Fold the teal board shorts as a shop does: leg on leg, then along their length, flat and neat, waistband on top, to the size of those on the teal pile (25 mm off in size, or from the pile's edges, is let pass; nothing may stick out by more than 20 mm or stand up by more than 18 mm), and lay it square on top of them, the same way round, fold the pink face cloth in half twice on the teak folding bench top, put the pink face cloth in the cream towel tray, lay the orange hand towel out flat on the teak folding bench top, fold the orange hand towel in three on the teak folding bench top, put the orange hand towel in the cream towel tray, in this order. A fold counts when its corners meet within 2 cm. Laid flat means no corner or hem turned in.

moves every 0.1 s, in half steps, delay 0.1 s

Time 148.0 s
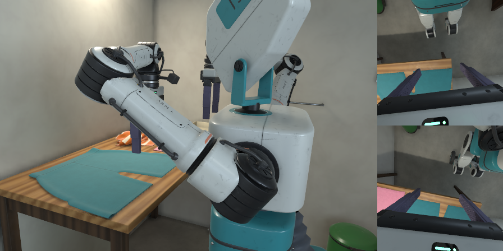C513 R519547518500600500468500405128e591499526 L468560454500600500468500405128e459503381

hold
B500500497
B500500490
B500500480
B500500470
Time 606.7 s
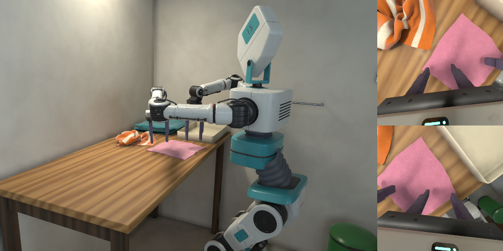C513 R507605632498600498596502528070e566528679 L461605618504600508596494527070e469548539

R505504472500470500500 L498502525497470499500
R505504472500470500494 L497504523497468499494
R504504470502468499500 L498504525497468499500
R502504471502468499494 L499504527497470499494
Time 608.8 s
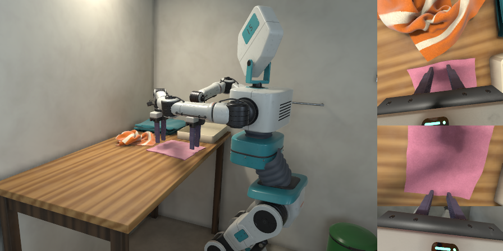C513 R508610610500600501551500586043e554531669 L460610637502600503551496586043e479548562

R501516497498500501500e500500500 L500512509495500504500
R499518498e501502502 L499516507497500503500
R499516498 L500518504
R499514498 L499516503
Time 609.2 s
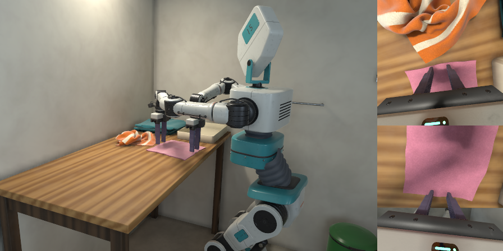C513 R508613610499600500551501586043e553532668 L460613638500600500551500586043e482548566

R497510499 L500512500
R500506500 L500506500
R500504500 L500504500
R500502500499500498497 L500502500500500500497
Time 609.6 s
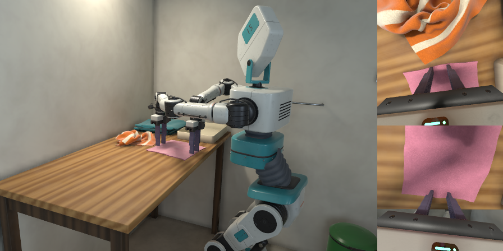C513 R508615609499600500551500586043e553533668 L460615639500600500551500586043e482549566

R500500500 L500500500500500500509
R500500500500500500500
hold
hold
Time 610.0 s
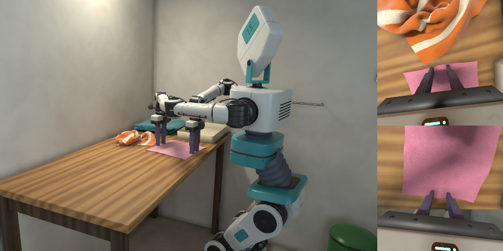C513 R508616609500600500551500586040e553533668 L460615639500600500551500586041e482549566

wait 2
R500500500500500500503 L500502500
R500502500 L500504500
R500506500 L500508500
R500508500 L500508500
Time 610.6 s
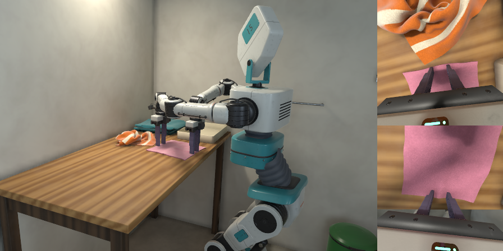C513 R508616610500600500551500586040e553533668 L460616639500600500551500586042e482549566

R500506500500500500503 L500510500
R500506500500500500497
R500506500500500500493 L500508500497500499494
hold
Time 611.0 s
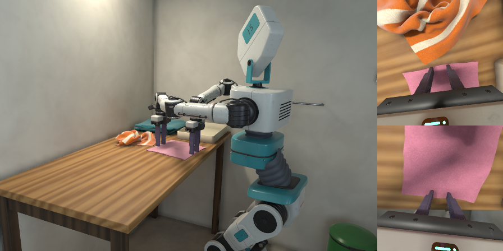C513 R508616609499600500551500586043e553534668 L460616639500600500551500586042e482550566

L500508500500500500500
R500506500499500498490
hold
R501506502500500500509
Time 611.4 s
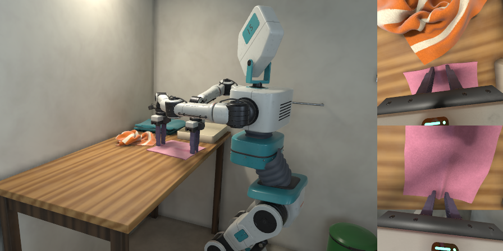C513 R508616609500600500551500586028e553534668 L461616639500600500551500586036e483550567

hold
hold
hold
hold
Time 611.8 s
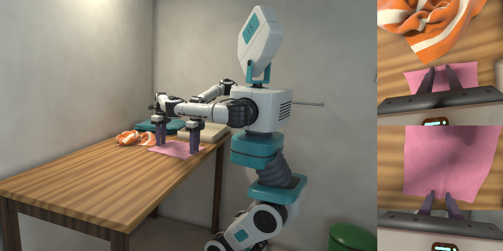C513 R508616609499600500551501586037e553534668 L461616639500600500551500586036e483550567

R500506500499500498495 L499508498500500500496
hold
hold
hold
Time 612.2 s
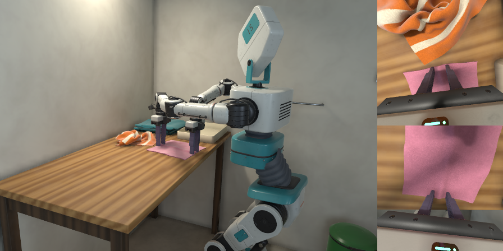C513 R508616609500600500551501586037e553534668 L461616639499600500551500586036e482550567

hold
hold
R501504502500500500495 L499508498499500498495
hold
R500506500
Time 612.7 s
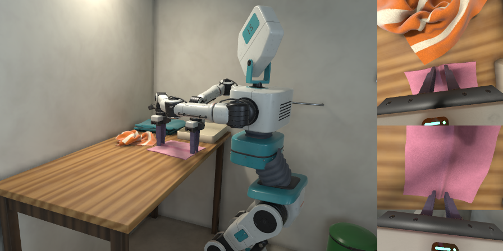C513 R508616609499600500551501586027e553534668 L460616639500600500551500586028e482550567

hold
R500504500499500498496 L500508500498500501495
hold
R501506502 L500508500500500500500
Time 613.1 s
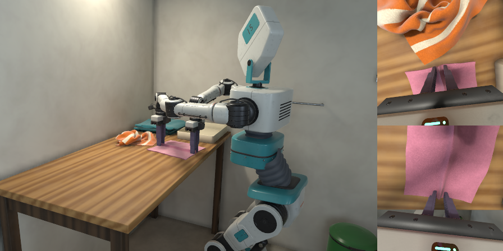C513 R508616609500600500551501586023e553534668 L461616639500600500551501586023e483550567

hold
R500506500500500500495 L500508500500500500495
hold
hold
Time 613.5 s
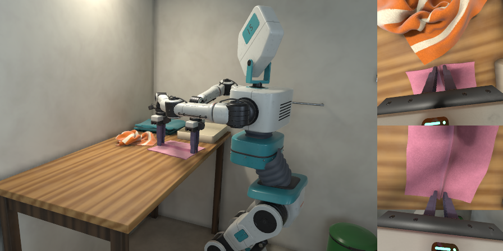C513 R508616609500600499551501586019e553534668 L461616639499600500551500586019e482550567

hold
R500504500500500500495 L499508498499500498496
hold
R500506500
hold
